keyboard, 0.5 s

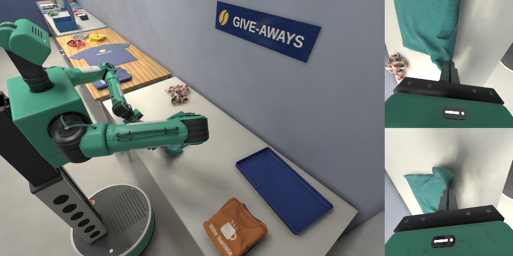R -184 847 752, 38 88 29, -68 48 -56, 2. L -326 852 930, 37 88 31, -70 48 -52, 2. Base. Camera 950, 0 69 73, 100 0 0

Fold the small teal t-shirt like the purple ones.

R> d20 r41 w24 k2 e1 j3 z2 L> d20 r42 w24 k3 q1 j2 x2
